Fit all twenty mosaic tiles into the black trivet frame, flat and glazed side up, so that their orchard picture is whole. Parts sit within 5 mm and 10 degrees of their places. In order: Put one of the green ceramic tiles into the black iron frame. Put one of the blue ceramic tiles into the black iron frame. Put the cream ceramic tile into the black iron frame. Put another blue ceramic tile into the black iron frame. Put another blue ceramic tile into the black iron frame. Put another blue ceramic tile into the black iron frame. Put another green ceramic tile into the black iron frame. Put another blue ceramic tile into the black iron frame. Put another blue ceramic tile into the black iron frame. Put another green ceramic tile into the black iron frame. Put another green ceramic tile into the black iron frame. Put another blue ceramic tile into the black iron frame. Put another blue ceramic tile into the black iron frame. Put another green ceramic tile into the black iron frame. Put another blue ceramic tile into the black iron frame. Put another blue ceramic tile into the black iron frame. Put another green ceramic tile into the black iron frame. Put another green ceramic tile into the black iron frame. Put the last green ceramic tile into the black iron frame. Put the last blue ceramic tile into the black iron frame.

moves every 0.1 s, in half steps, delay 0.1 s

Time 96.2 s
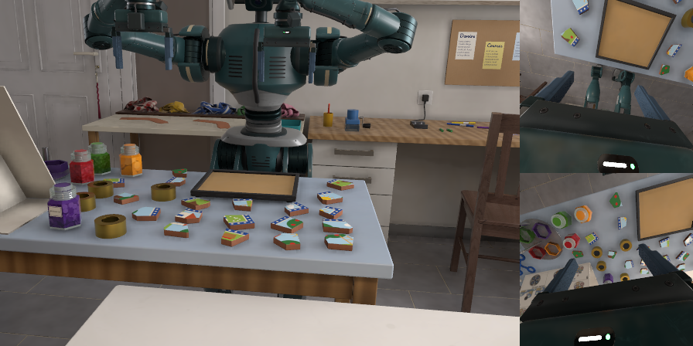C516 R433519528501600501599499487110e391496582 L518525538500600500401500512110e587495552

hold
B504500501
B516499505
B531498510
B545497514
B554496516
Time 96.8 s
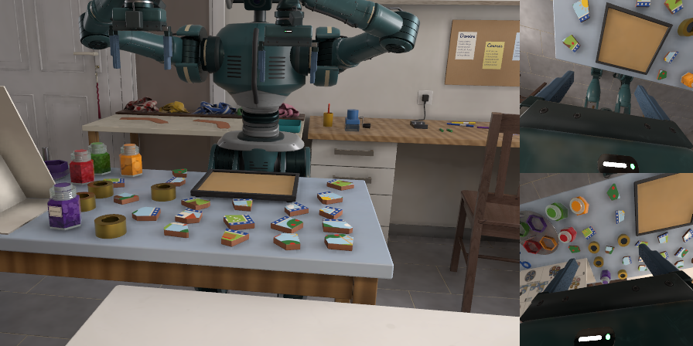C516 R433519518501600501599499489110e390496574 L518525529500600500400500510110e587495547

B557496517
B556496517
B550497515
B540498512
B525499508
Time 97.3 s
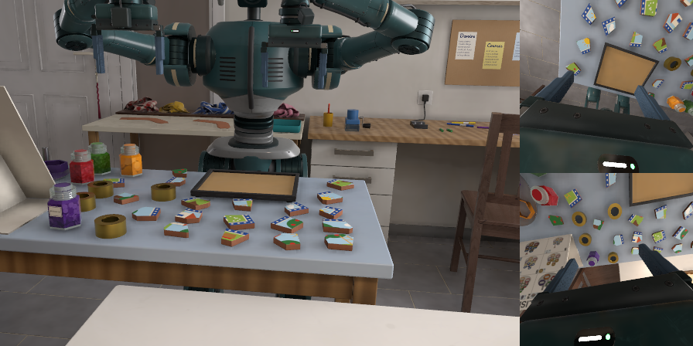C516 R436520485501600501600499495110e389496538 L520525501500600500400500504110e588495523

B510499503
hold
hold
hold
hold
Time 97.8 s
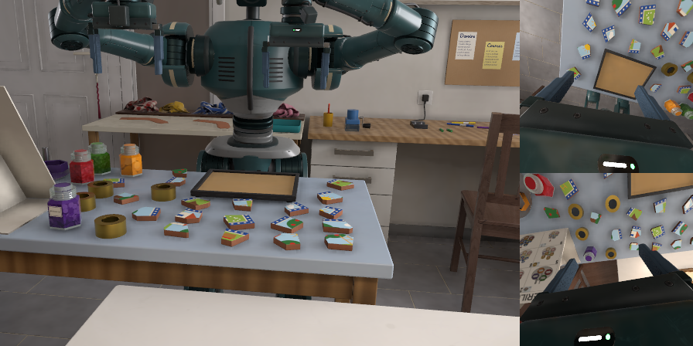C516 R436519481501600501600499496110e390496530 L520525498500600500400500503110e588495518

hold
hold
R510510496500498500460e503494500 L514500500e513490510
R523522489500496500460e509488497 L533502499e534482523
R544542482500492500460e517482492 L562508498e556480541
R561560477500490500464e529484484 L588516499e571498551
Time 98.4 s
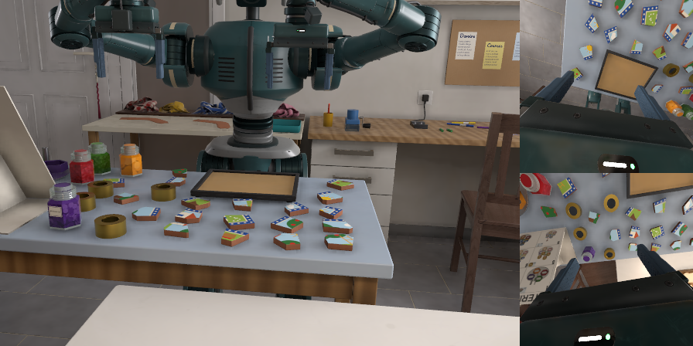C516 R439522480500600501600500498100e390495530 L523525497500600500400500503110e591493520

R571574473500488500500e539502471 L605520496e578518558
R576582469500488500500e546520464 L613522497
R577586470500488500500 L615522498
R578586472499488499500 L613524499
R578586472499486499500 L613528499
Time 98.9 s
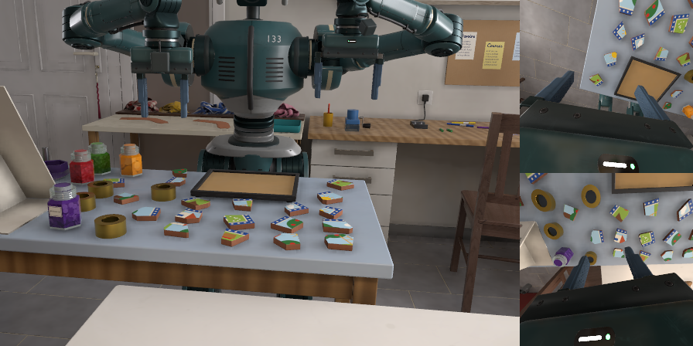C516 R457541472500600502600500508064e402497522 L551530497499600500400499503110e612497536

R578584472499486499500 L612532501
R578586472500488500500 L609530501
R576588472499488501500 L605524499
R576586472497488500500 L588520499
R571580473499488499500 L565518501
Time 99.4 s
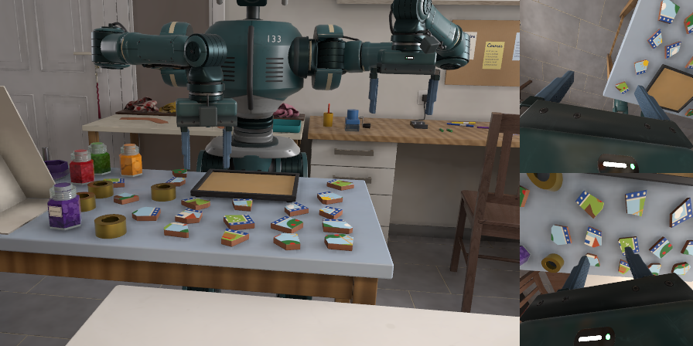C516 R478565465500600502598500520064e421508513 L581538496499600500400499503110e624505554

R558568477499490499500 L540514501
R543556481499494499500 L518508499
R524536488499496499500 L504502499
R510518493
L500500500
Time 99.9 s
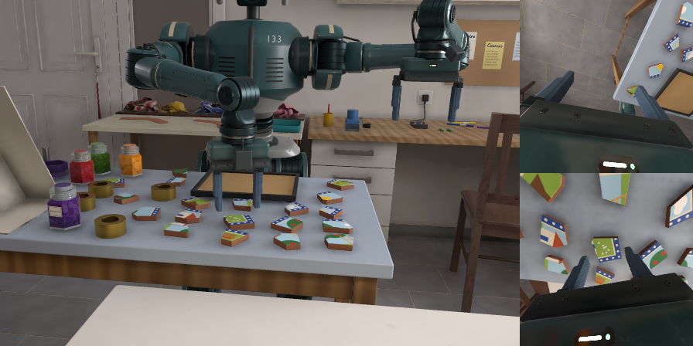C516 R492581459500600502596499528064e438517511 L591541496499600500400499503110e626507560

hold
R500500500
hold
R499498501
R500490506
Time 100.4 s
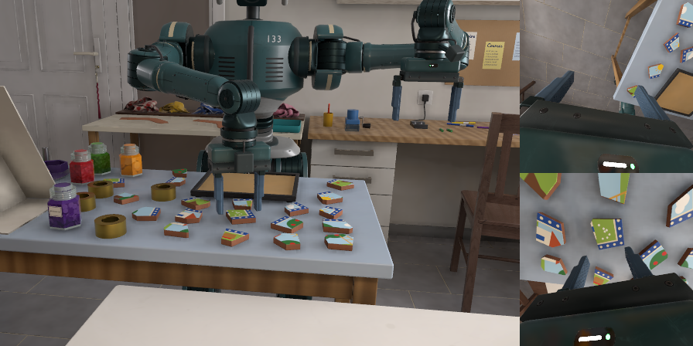C516 R492582459501600501596499528064e439518511 L591541496500600500400500503110e626507560

R501484513
R501492530500502500500
R501502541500504500500
R502508534
R501508518501502501500
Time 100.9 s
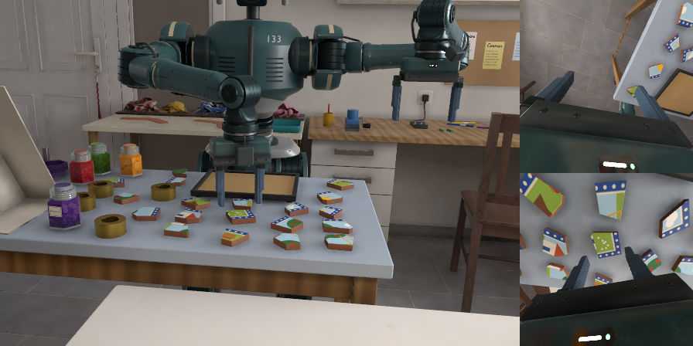C516 R493581466501600501596499526064e433517511 L591541496500600500400500503110e626507559

hold
hold
hold
R500508500
R501516501
R501524501
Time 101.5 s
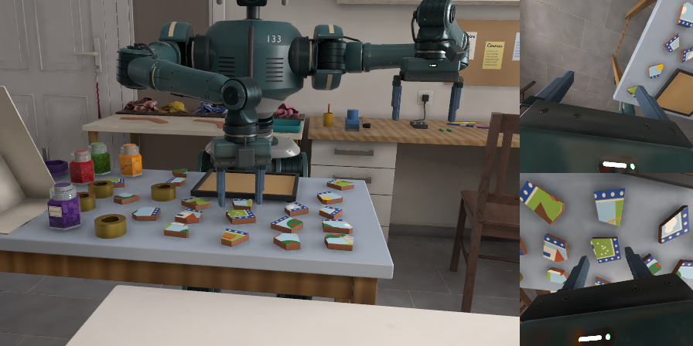C516 R493582467500600501597500526064e433517511 L591541496500600500400500503110e626507559

R500526500
R500522500
R501514499
hold
hold
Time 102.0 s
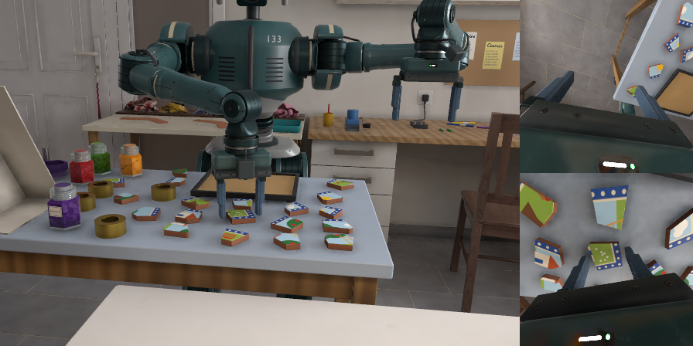C516 R493588467500600501597500526064e433520512 L591541496500600500400500503110e626507559

hold
hold
R500500500500500500481
hold
hold
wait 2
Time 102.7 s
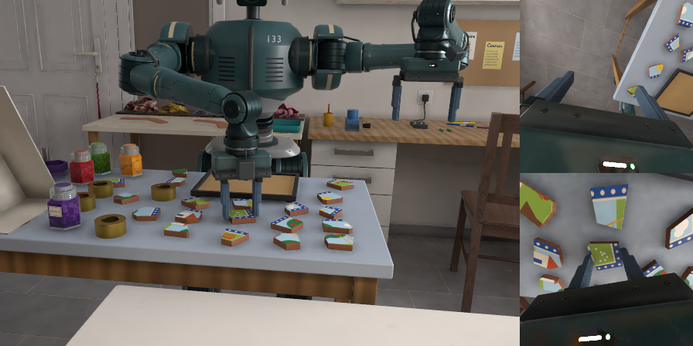C516 R493588467500600501597500526050e434520512 L591541496500600500400500503110e626507559

hold
R500498500500500500494
R500486503500498500500
R503470511500494500500
R515452538500482500500
R527444568500466500500
R535456594500454500500
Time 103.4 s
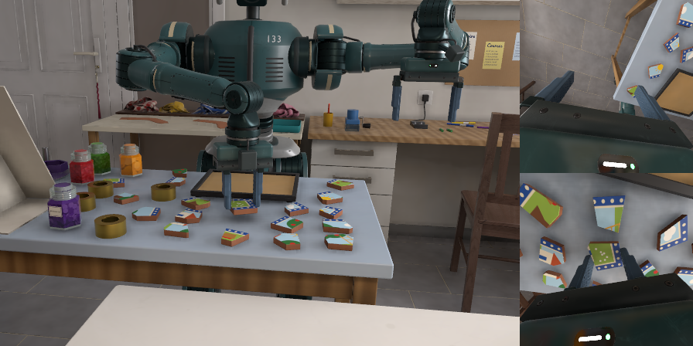C516 R495582471500600501595500532049e432517512 L591541496500600500400500503110e626507559

R540476608500446500500
R543490611501442501500
R543498611503440500500
R546504614503440500500
R547510615501442499500e540500498
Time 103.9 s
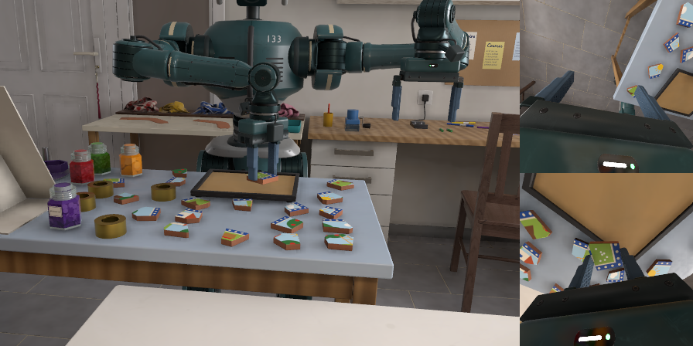C516 R505575499499600501568500573049e431513511 L591541496500600500400500503110e626507559

R547512613500442500500
R543510605500444500500
R535510588501454501500
R527510568503466500500
R516508543501478499500
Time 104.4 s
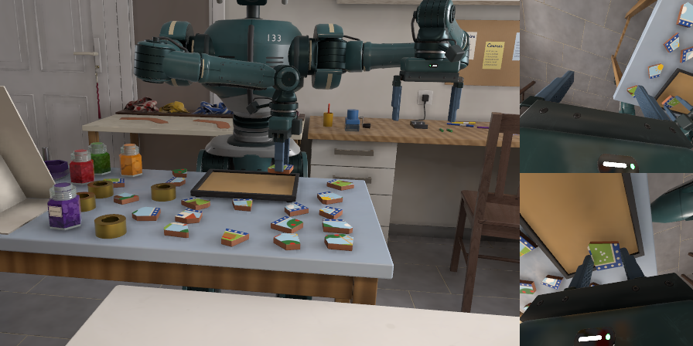C516 R517578527499600500523500597049e444514511 L591541496500600500400500503110e626507560

R507506521500490500500
R501504507500496500500
hold
hold
hold
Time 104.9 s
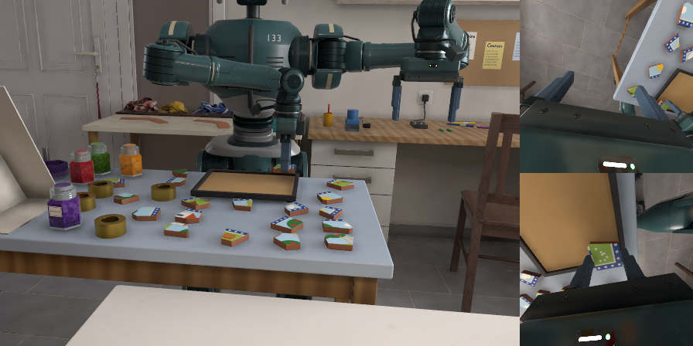C516 R519580533499600501512499599049e447515512 L591541496500600500400500503110e626507560

R499504499
R496508499500502500500
R497512500
R500516500
R501516501
R501514501
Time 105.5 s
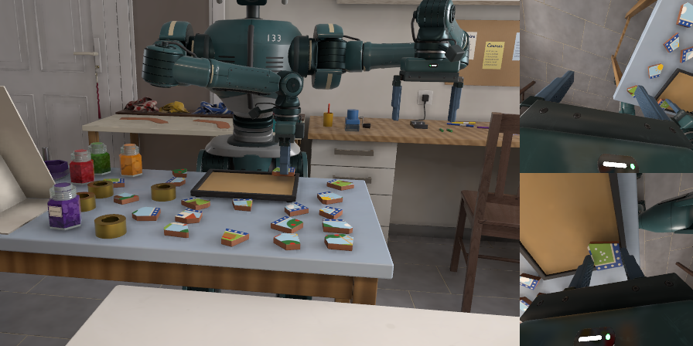C516 R519582533499600501513499599049e447516512 L591541496500600500400500503110e626507560

R503512500
R503508500
R501504501
hold
hold
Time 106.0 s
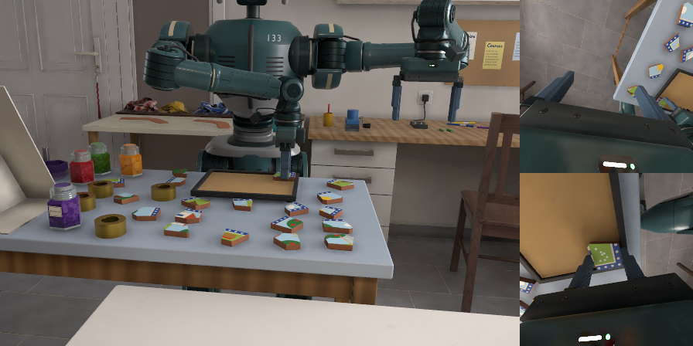C516 R519585533499600501513500599049e448518512 L591541496500600500400500503110e626507560

R501500501500500500514
R501500501500500500511
R500500500
hold
R500494497
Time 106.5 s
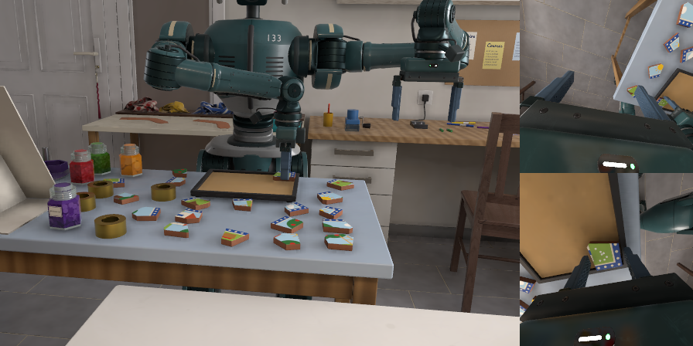C516 R519585534499600500513500599060e448517512 L591541496500600500400500503110e626507560

R502482493500504500500
R502470470500516500500
R503466439500536500500
R505474410500554500500
R508486393500562500500
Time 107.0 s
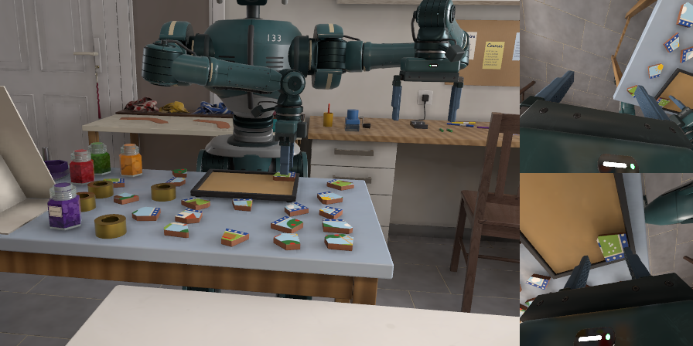C516 R520579527499600501526500597060e446515512 L591541496500600500400500503110e626507560

R509500386500566500500
R511508384500568500500
R511514384499566499500
R509516386499564499500
R509516397497558500500
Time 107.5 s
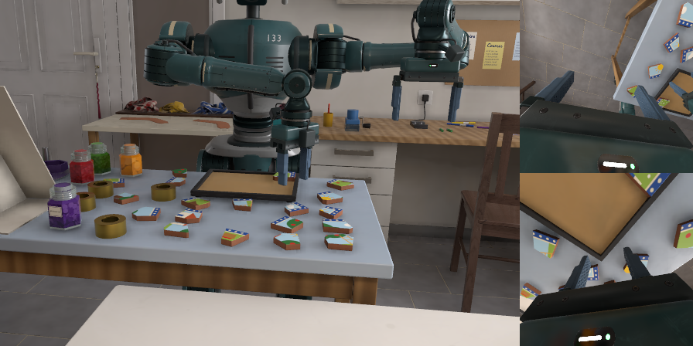C516 R522579496500600502577499564060e448516512 L591541496500600500400500503110e626507560

R510512415499548501500
R507508441497534500500
R503504469499518499500
R502504487499506499500
hold
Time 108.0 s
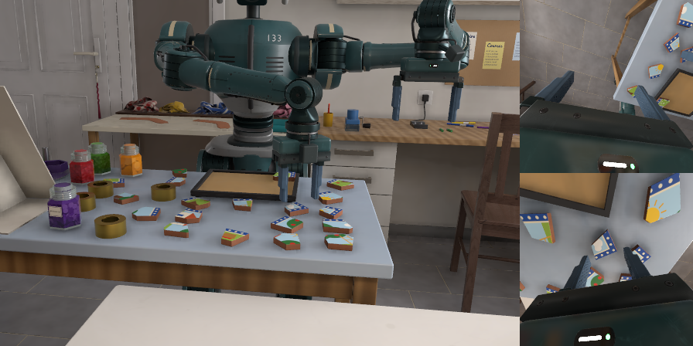C516 R523582477500600502595499531060e458518514 L591541496500600500400500503110e626507560

hold
hold
hold
R499506501
R497512503
R496520504
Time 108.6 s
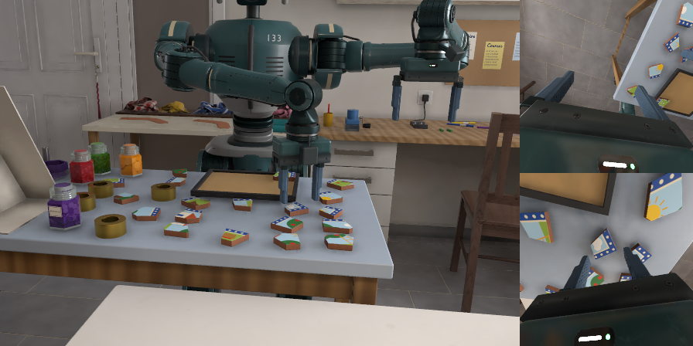C516 R523583476501600501595499530060e458518514 L591541496500600500400500503110e626507560

R496524504
R497520503
R499512501
R500506500
hold
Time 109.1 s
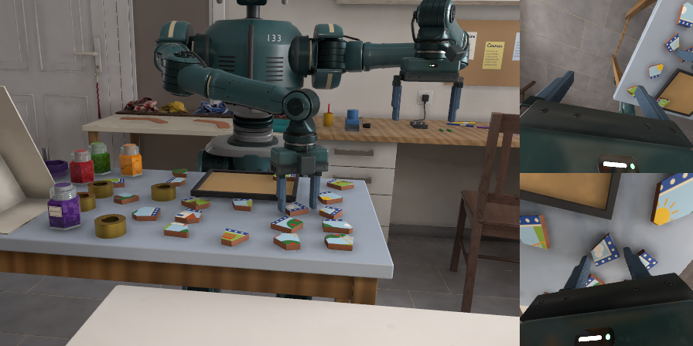C516 R523588477500600501595499530060e457521514 L591541496500600500400500503110e626507560

hold
hold
hold
R500500500500500500481
hold
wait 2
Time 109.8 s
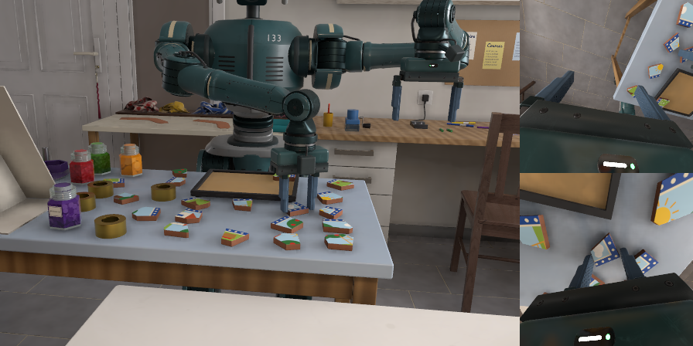C516 R523588477501600501595499530046e457521514 L591541496500600500400500503110e626507560

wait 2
R499498501500500500495
R499486501500502500500
R493470504500510500500
R474452514500532500500
R453444523500554500500
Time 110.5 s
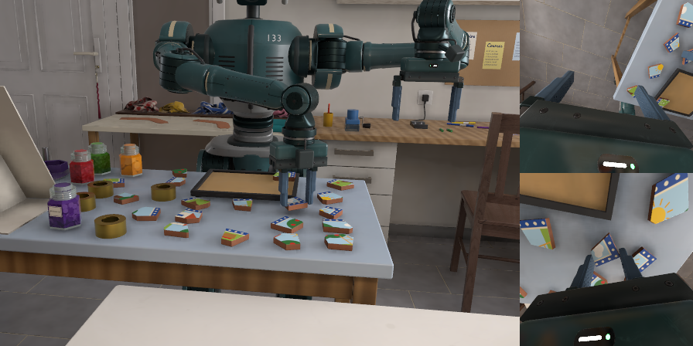C516 R521583478501600501597499524046e456519513 L591541496500600500400500503110e626507560

R437456533501574501500
R429474538501588501500
R424490542501592501500
R420498544501594499500
R421504545501594499500
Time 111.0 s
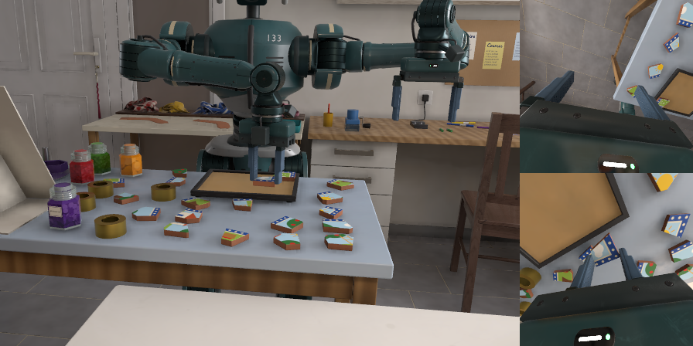C516 R503575487501600500588499453046e434513511 L591541496499600500400499503110e626507560

R421506545501596501500
R421510545501596501500
R421510545501594501500
R423512544503592500500
R428512541503588500500
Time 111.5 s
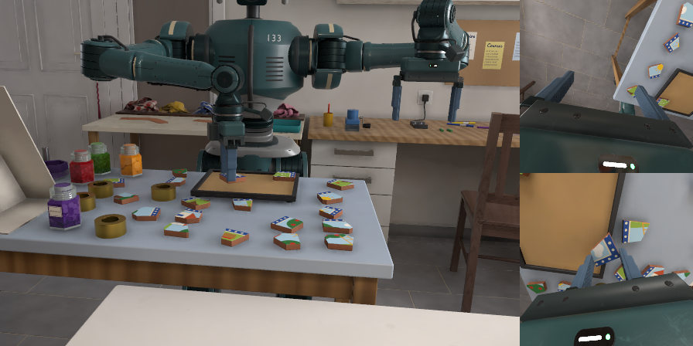C516 R482577499501600499520499402046e411513516 L591541496499600500400499503110e626507560

R440512533500576500500
R454508525500558500500
R473506515501536501500e474494514
R486504508501518501500e489494505 Le499498499
hold
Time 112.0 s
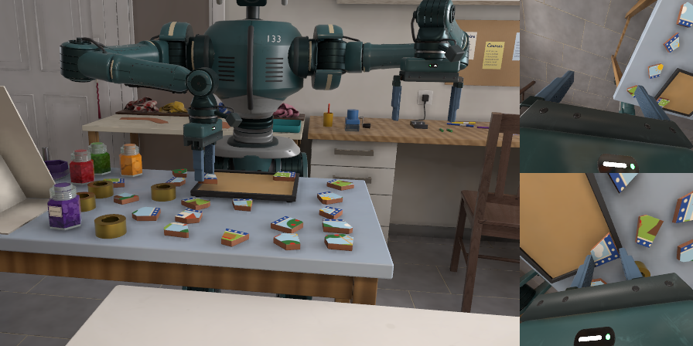C516 R469580507501600499466500406046e397514523 L591541496500600500400500503110e626507560

hold
hold
hold
R499504501
R499510501
R499514501
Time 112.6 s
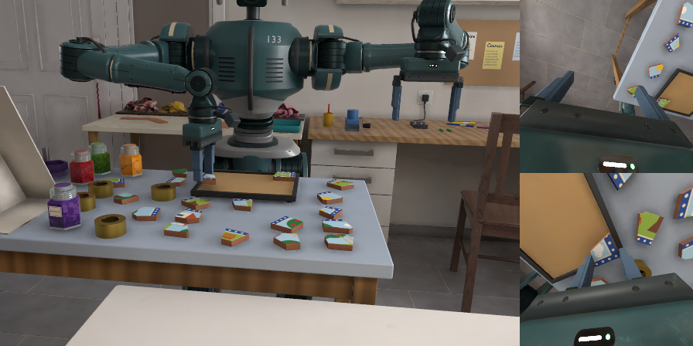C516 R469580507501600499465500406046e397514523 L591541496500600500400500503110e626506560

R500516500
R500516500
R499514499
R497510497
R499506499
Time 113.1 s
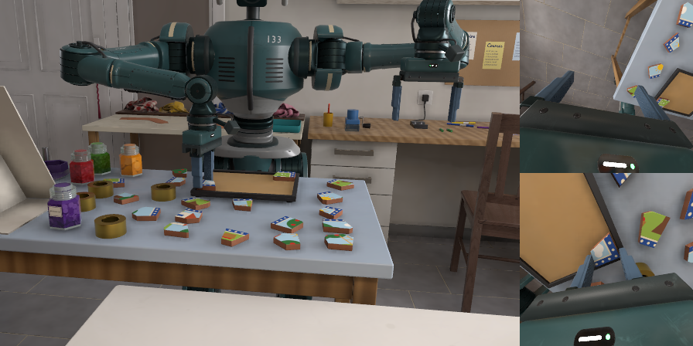C516 R469584507501600499465500406046e397517523 L591541496500600500400500503110e626506560

R500504500
hold
hold
R500502500500498500518
hold
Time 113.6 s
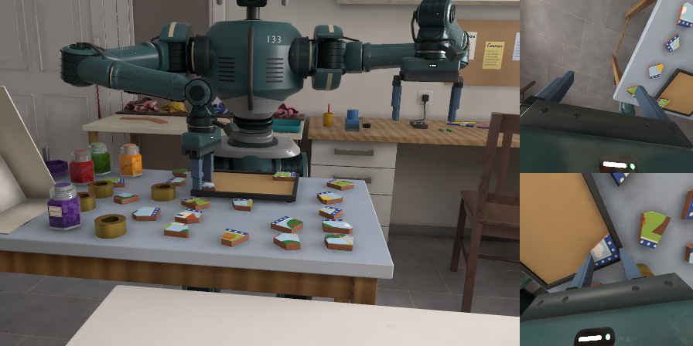C516 R468585507501600499465500406046e397517524 L591541496500600500400500503110e626506560

R500500500500500500500
hold
hold
hold
R500494497
R500482494
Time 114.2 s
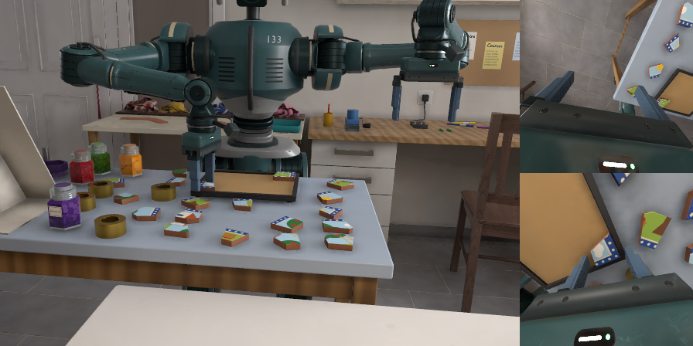C516 R468585507501600499466500406064e397517524 L591541496500600500400500503110e626506560

R498470474500502500500
R497464445500504500500
R495472416500504500500
R493490398500506500500
R495506391500506500500
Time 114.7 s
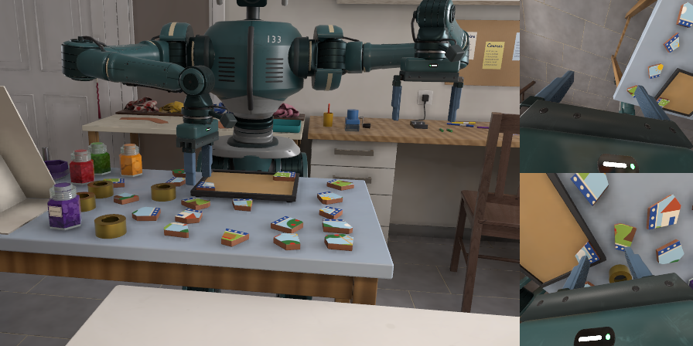C516 R467578493501600499463500407064e398514522 L591541496500600500400500503110e626506560

R496516395500506500500
R498518408500506500500
R499514424497504500500
R500510448497502500500
R501506472
